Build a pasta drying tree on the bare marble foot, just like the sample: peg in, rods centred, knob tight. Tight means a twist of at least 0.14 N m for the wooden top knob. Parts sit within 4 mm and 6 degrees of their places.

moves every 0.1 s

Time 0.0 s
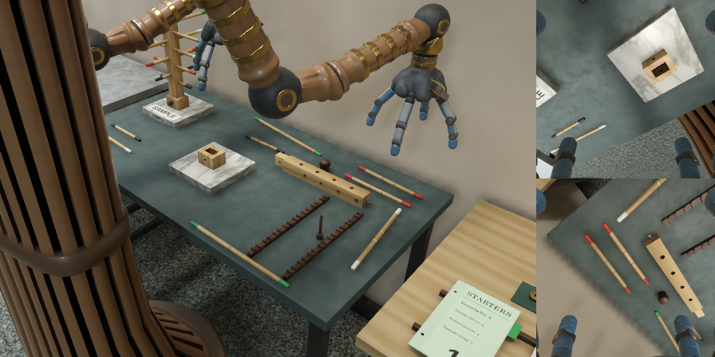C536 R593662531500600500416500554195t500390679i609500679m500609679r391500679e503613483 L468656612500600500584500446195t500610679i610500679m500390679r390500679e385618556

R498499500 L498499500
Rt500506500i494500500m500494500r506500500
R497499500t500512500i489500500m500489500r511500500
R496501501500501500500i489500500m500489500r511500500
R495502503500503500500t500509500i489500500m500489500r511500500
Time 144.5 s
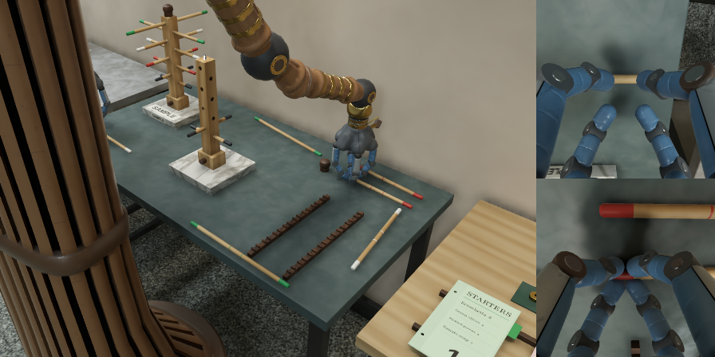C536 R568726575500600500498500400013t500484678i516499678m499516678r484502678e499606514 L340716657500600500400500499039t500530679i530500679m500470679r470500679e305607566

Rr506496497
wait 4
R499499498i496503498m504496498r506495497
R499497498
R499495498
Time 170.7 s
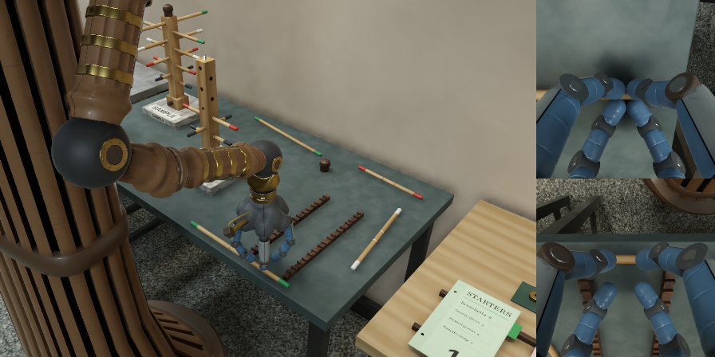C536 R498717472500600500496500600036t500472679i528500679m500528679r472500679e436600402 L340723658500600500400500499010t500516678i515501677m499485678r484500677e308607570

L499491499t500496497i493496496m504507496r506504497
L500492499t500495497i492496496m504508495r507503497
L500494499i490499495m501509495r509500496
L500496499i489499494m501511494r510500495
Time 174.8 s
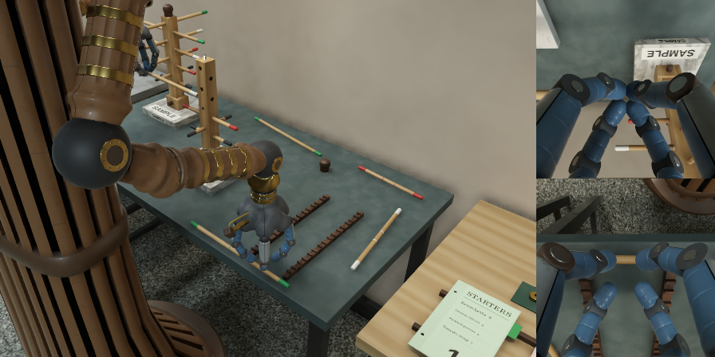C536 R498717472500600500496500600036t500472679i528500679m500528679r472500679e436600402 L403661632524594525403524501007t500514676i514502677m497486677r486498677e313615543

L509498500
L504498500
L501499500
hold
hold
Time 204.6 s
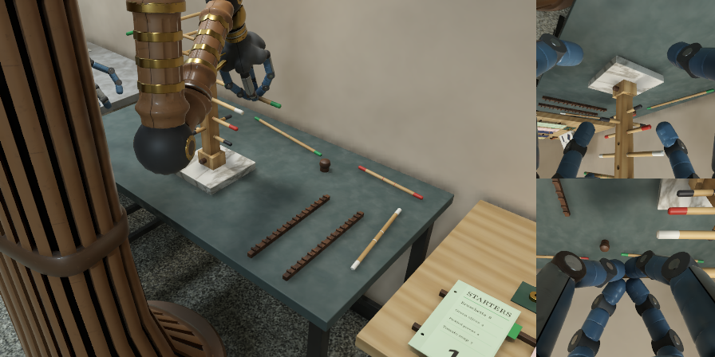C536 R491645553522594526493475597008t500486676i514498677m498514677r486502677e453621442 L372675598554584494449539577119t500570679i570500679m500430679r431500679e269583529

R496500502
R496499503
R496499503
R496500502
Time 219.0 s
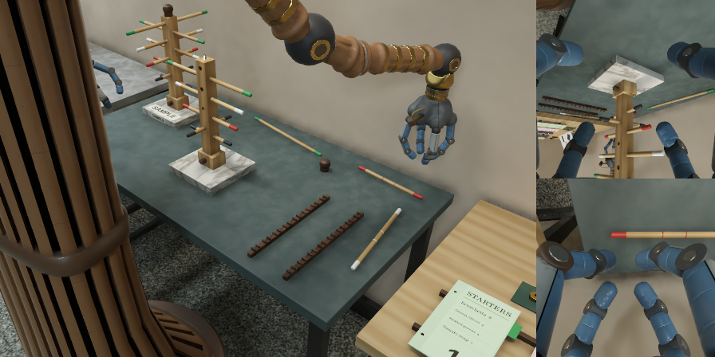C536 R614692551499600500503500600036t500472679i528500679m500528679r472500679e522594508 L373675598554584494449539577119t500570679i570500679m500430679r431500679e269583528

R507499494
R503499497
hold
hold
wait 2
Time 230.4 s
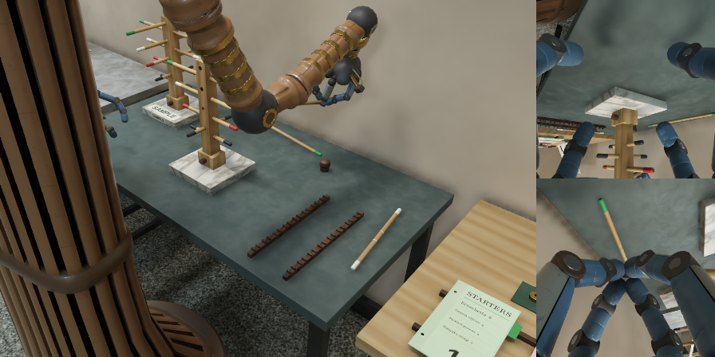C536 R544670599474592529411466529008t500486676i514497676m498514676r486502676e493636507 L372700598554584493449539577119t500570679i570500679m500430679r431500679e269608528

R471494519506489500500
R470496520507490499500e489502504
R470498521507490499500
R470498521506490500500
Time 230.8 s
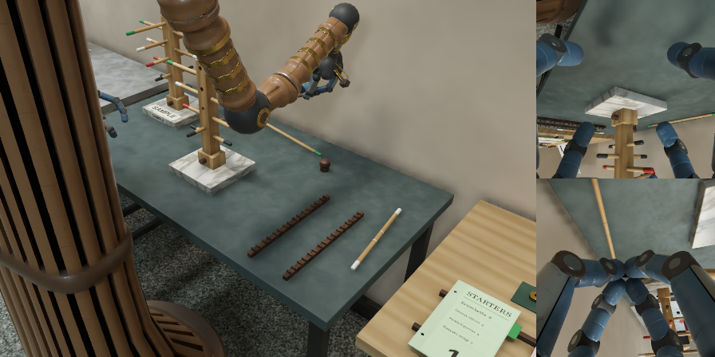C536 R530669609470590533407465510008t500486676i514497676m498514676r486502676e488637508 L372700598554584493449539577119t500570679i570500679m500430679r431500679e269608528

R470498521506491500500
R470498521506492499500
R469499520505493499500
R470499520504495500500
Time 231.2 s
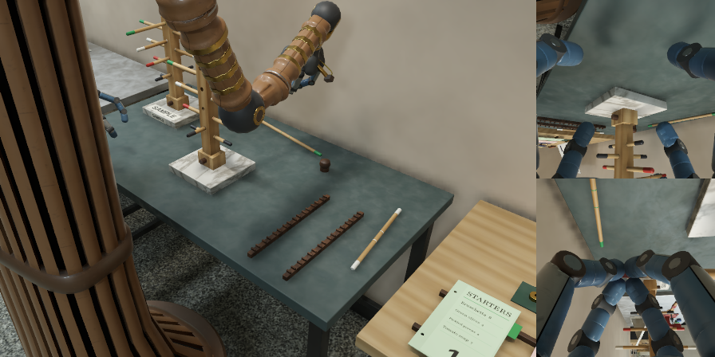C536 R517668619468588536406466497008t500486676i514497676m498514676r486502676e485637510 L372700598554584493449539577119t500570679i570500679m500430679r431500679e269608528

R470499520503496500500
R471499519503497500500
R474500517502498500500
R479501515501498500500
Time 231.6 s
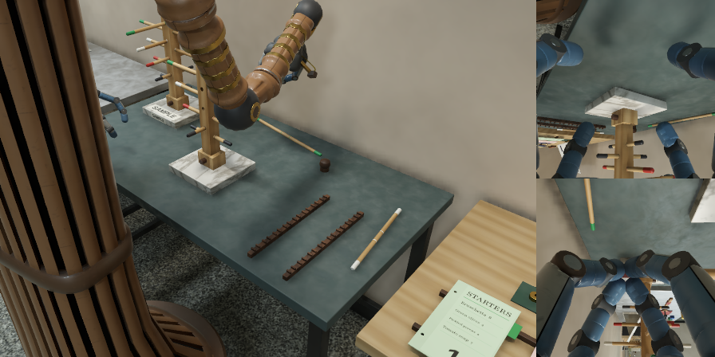C536 R504669628466587537406467492008t500486676i514497676m498514676r486502676e482637512 L372700598554584493449539577119t500570679i570500679m500430679r431500679e269608528

R483501511501499500500
R487501508
R492501505
R496500502
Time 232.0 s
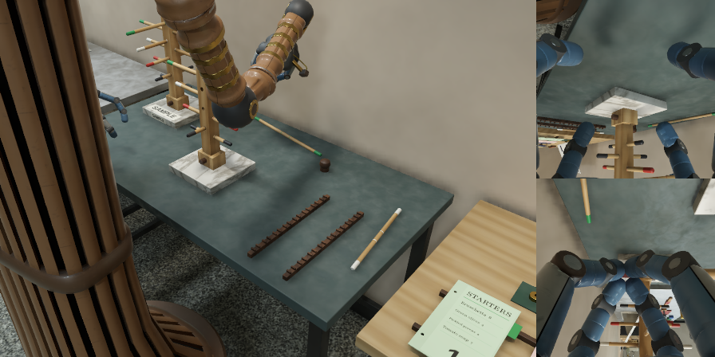C536 R499670632466587537406467491008t500486676i514497676m498514676r486502676e481636514 L372700598554584493449539577119t500570679i570500679m500430679r431500679e269608528

hold
R500499499
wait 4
R501499498
hold
R501499498
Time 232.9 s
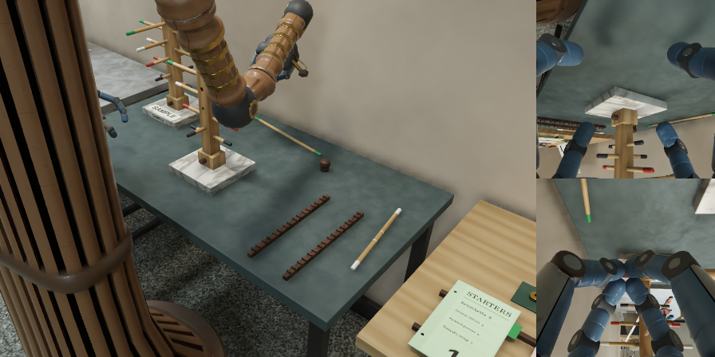C536 R499669632466586537406467491008t500486676i514497676m498514676r486502676e481636514 L372700598554584493449539577119t500570679i570500679m500430679r431500679e269608528

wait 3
R500499498
R500499497
R499499497
R499499497
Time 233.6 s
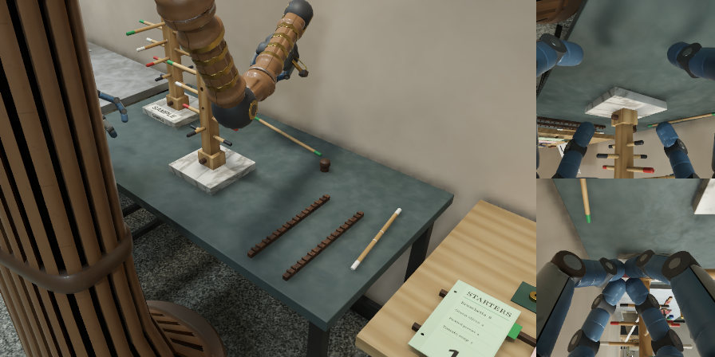C536 R499669631466586537406467491008t500486676i514497676m498514676r486502676e481637514 L372700598554584493449539577119t500570679i570500679m500430679r431500679e269608528

R499499496
R499499496
R498499496
R498499496500501500500
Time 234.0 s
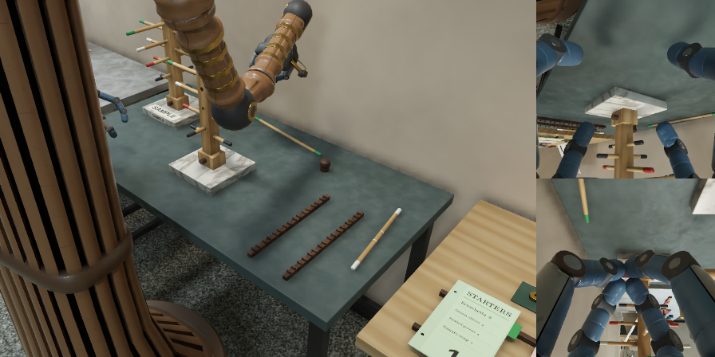C536 R498669630466586537406467491008t500486676i514497676m498514676r486502676e480637513 L372700598554584493449539577119t500570679i570500679m500430679r431500679e269608528

R498499496
R499499496
R498499495
R498499494
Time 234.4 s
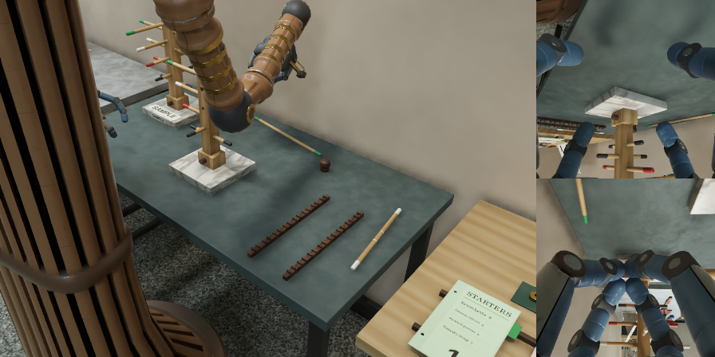C536 R498669629467587537406467492008t500486676i514497676m498514676r486502676e479638511 L372700598554584493449539577119t500570679i570500679m500430679r431500679e269608528

R498499495
R498499495
R497500495
R497500495
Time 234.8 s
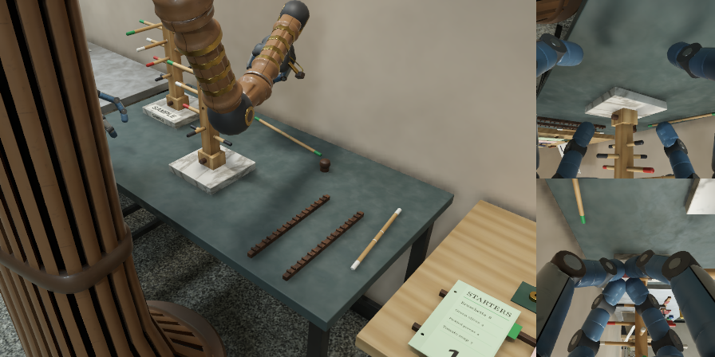C536 R496669627467587538406467492008t500486676i514497676m498514676r486502676e478639510 L372700598554584493449539577119t500570679i570500679m500430679r431500679e269608528

R497499495
R497499495
R497499495
R497499494
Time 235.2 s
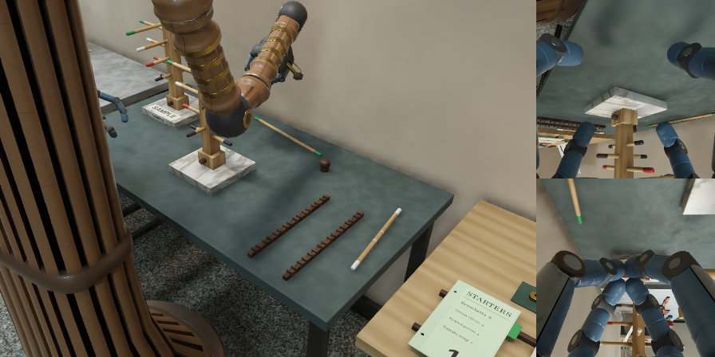C536 R495669626467587538406467492008t500486676i514497676m498514676r486502676e478639508 L372700598554584493449539577119t500570679i570500679m500430679r431500679e269608528

R496499494
R496499495
R497499495
R497499495
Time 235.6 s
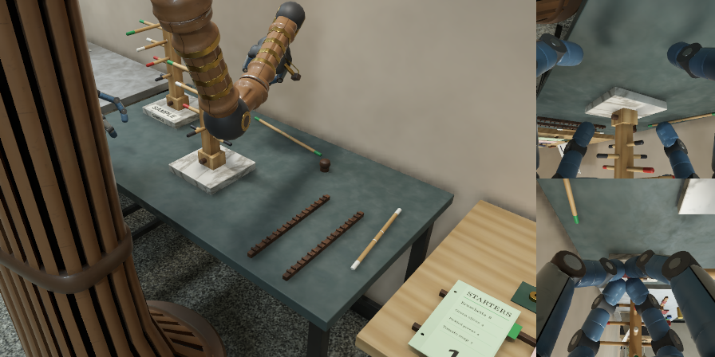C536 R493669624467587538406467492008t500486676i514497676m498514676r486502676e476640507 L372700598554584493449539577119t500570679i570500679m500430679r431500679e269608528

R496499494
R496499494
R496499495
R497499495
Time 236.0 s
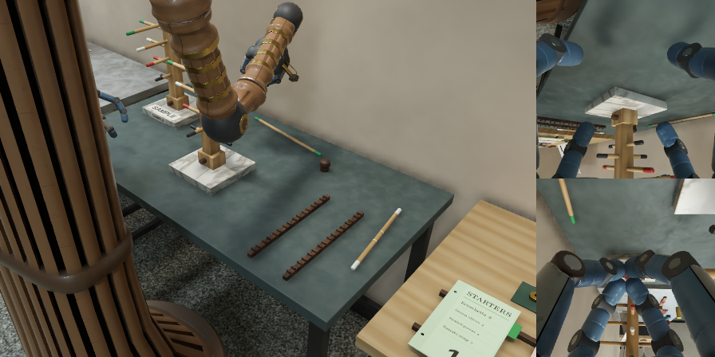C536 R492669622467587538406467492008t500486676i514497676m498514676r486502676e475641505 L372700598554584493449539577119t500570679i570500679m500430679r431500679e269608528

R497500494
R497500494
R497499495
R496499495
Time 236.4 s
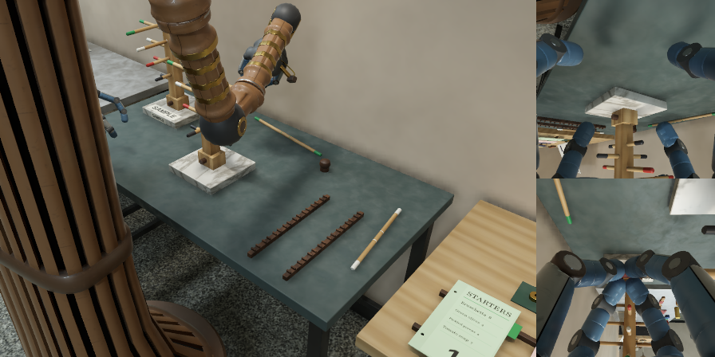C536 R490669620467587538406467492008t500486676i514497676m498514676r486502676e474642503 L372700598554584493449539577119t500570679i570500679m500430679r431500679e269608528

R496499495
R496499495
R497499494
R497499494
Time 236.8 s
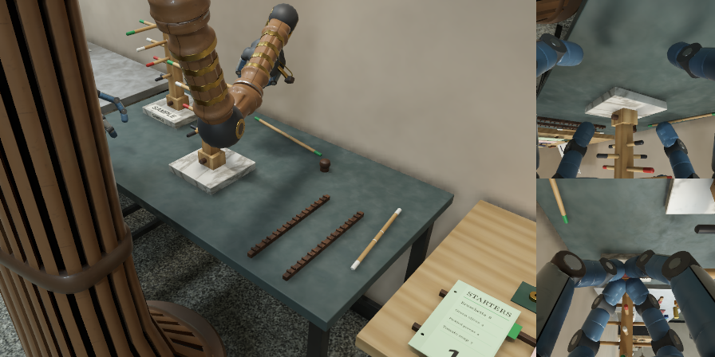C536 R488669619467587538406467492008t500486676i514497676m498514676r486502676e473643502 L372700598554584493449539577119t500570679i570500679m500430679r431500679e269608528

R497499494
R496500495
R497500495
R497499495
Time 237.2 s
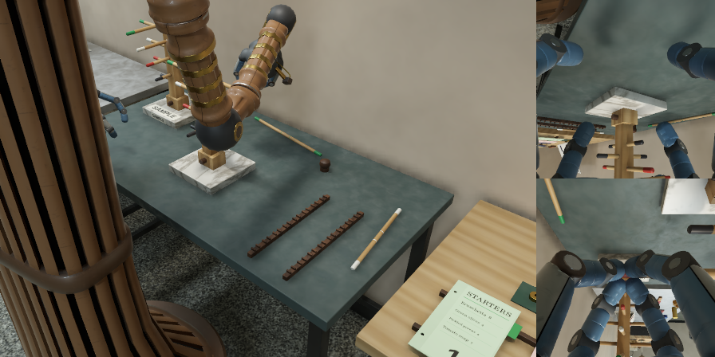C536 R487669617467587538406467492008t500486676i514497676m498514676r486502676e472643500 L372700598554584493449539577119t500570679i570500679m500430679r431500679e269608528

R497499494
R496499494
R496499494
R496499494
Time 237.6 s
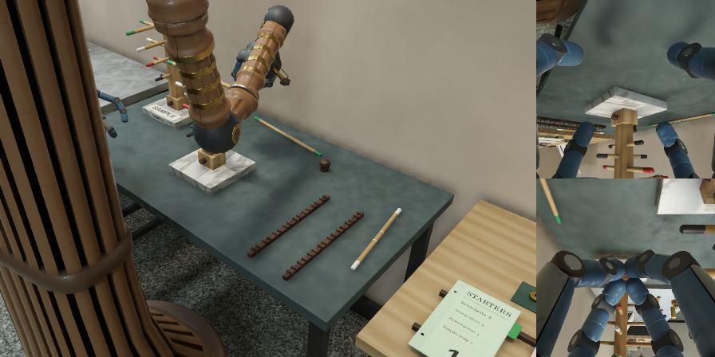C536 R485669615467587537406467492008t500486676i514497676m498514676r486502676e471644498 L372700598554584493449539577119t500570679i570500679m500430679r431500679e269608528

R497499494
R497499494
R497500494
R497500494
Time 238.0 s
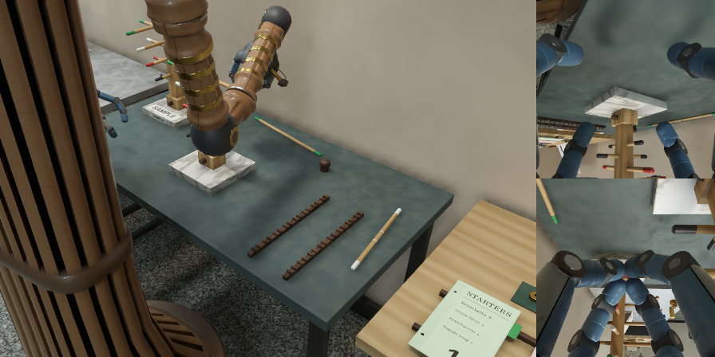C536 R483669613467587538406467492008t500486676i514497676m498514676r486502676e470645496 L372700598554584493449539577119t500570679i570500679m500430679r431500679e269608528

R497500495
R496499495
R496499495
R497499495
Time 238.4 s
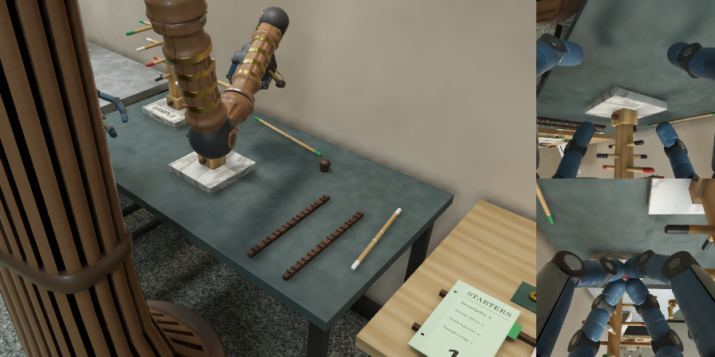C536 R481669611467587538406467492008t500486676i514497676m498514676r486502676e469645494 L372700598554584493449539577119t500570679i570500679m500430679r431500679e269608528

R497499495
R497499494
R497499494
R497499494
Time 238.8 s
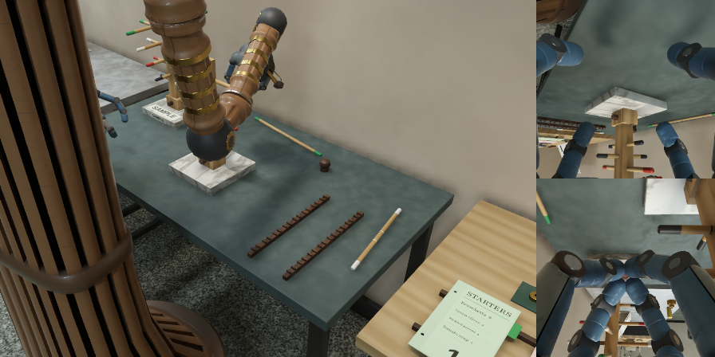C536 R480669610467587537406467492008t500486676i514497676m498514676r486502676e468646492 L372700598554584493449539577119t500570679i570500679m500430679r431500679e269608528

R496500494
R496500494
R496500495
R496499495
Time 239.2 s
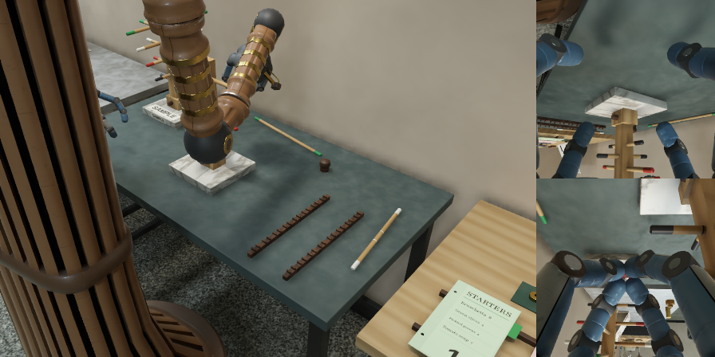C536 R478669608467587537406467492008t500486676i514497676m498514676r486502676e467646491 L372700598554584493449539577119t500570679i570500679m500430679r431500679e269608528

R497499495
R497500494
R496500494
R497499494
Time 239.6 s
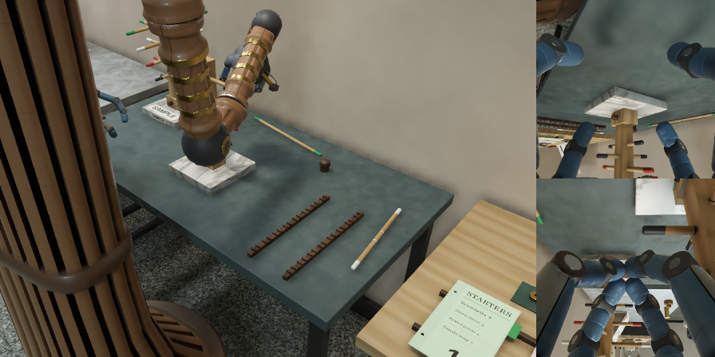C536 R476670606467587537406467492008t500486676i514497676m498514676r486502676e466647489 L372700598554584493449539577119t500570679i570500679m500430679r431500679e269608528

R497499494
R497500494
R497500494
R497499494
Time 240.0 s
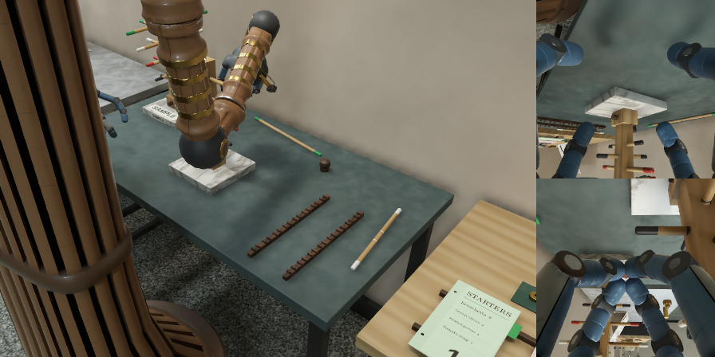C536 R475670604467587538406467492008t500486676i514497676m498514676r486502676e465647487 L372700598554584493449539577119t500570679i570500679m500430679r431500679e269608528

hold
R499499498
hold
R500499498
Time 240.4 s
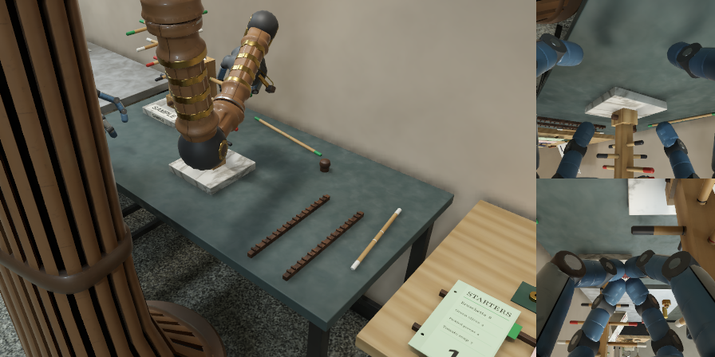C536 R474670603467587537406467492008t500486676i514497676m498514676r486502676e464647486 L372700598554584493449539577119t500570679i570500679m500430679r431500679e269608528

hold
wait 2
Rt500505498i491503495m502491495r509498495
R501499499t500499499i498503497m502498497r502498497
Rt500491502i508503501m502508501r492498501
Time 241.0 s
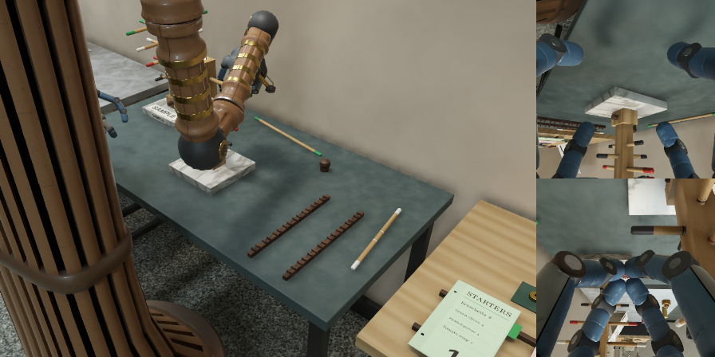C536 R474669603467587537406467492009t500486676i514497676m498514676r486502676e464647486 L372700598554584493449539577119t500570679i570500679m500430679r431500679e269608528

Rt500487502i513503502m502514502r487498502
Rt500486503i514503503m502515503r485498503
Rt500493501i509501502m500509502r491500502
Ri504500501
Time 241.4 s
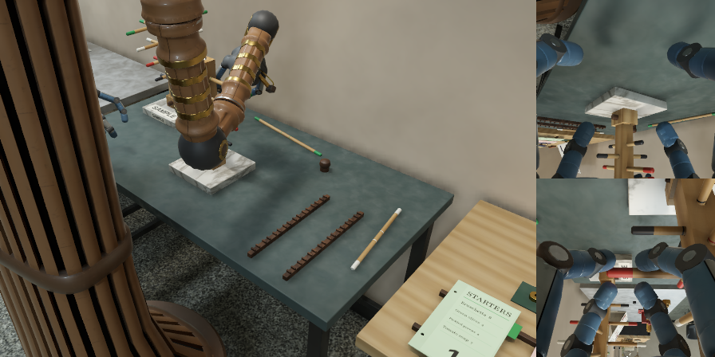C536 R474669603467587537406467492037t500472679i528500679m500528679r472500678e464647486 L372700598554584493449539577119t500570679i570500679m500430679r431500679e269608528

hold
Rt500501500
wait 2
R500498499
R501497499
R502497499
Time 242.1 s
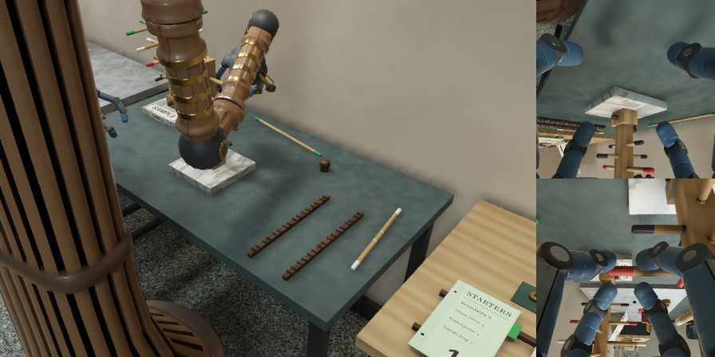C536 R475669603467587537406467492036t500473679i528500679m500528679r472500678e465647486 L372700598554584493449539577119t500570679i570500679m500430679r431500679e269608528

R504496499
R507494501
R510492502
R514492500
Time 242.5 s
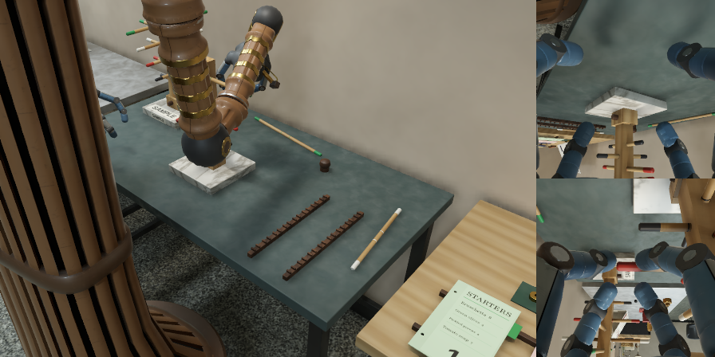C536 R478666604467587537406467492036t500473679i528500679m500528679r472500678e466647488 L372700598554584493449539577119t500570679i570500679m500430679r431500679e269608528

R519492498
R524493493
R529494486
R534496479500500499500
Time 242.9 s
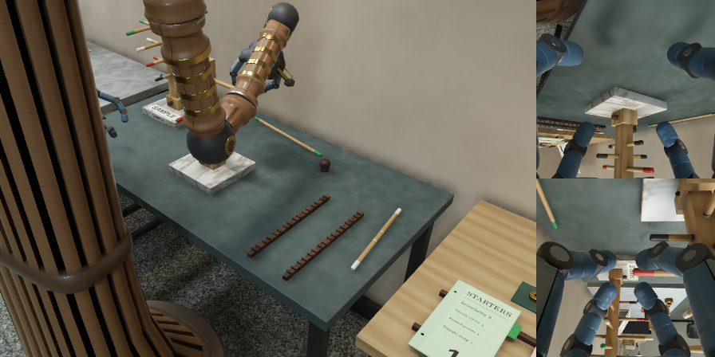C536 R489664600467586537406467492036t500473679i528500679m500528679r472500678e469646490 L372700598554584493449539577119t500570679i570500679m500430679r431500679e269608528

R538498475
R540498474499499499500
R542499474498499498500
R542501474497499497500
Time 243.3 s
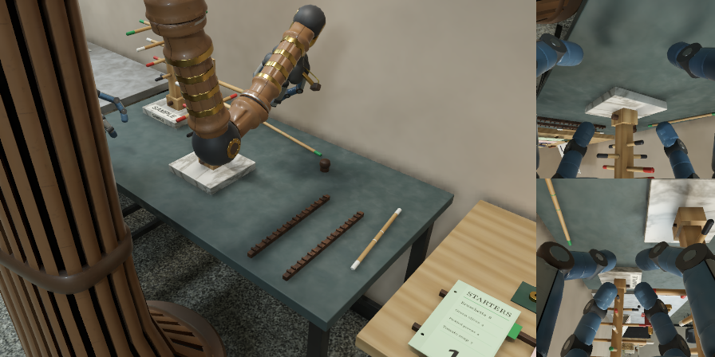C536 R507663589468588536405469492036t500473679i528500679m500528679r472500678e472646489 L372700598554584494449539577119t500570679i570500679m500430679r431500679e269608528

R538502476497499497500
R526501482
R515500488499500498500
R510500491498500498500e507500498
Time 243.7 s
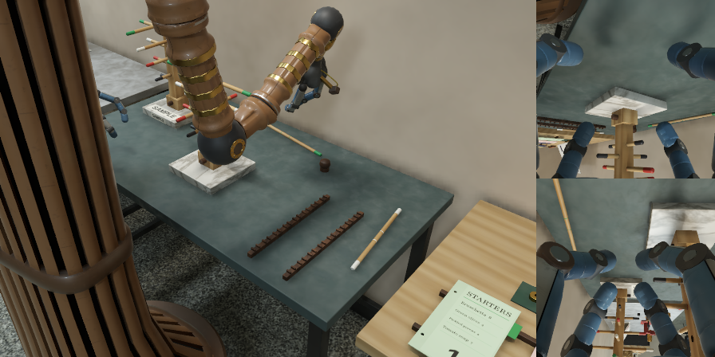C536 R517664582471590534404472492036t500473679i528500679m500528679r472500678e474646489 L372700598554584493449539577119t500570679i570500679m500430679r431500679e269608528

R509500491e511500495
R510500491499500499500e511499493
R510500491499499499500e511499493
R510500491499499499500e511499493
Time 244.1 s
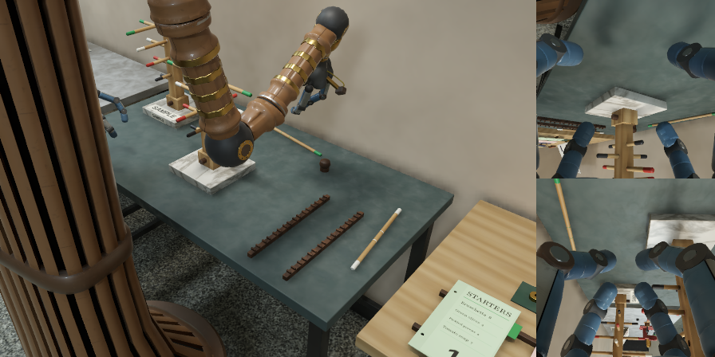C536 R522664579472591531404473491036t500473679i528500679m500528679r472500678e479645486 L372700598554584494449539577119t500570679i570500679m500430679r431500679e269608528

R513501489499500499500e512499492
R516501487499500498500e513498491
R519502485499499498500e514498491
R519503485498499498500e514497491
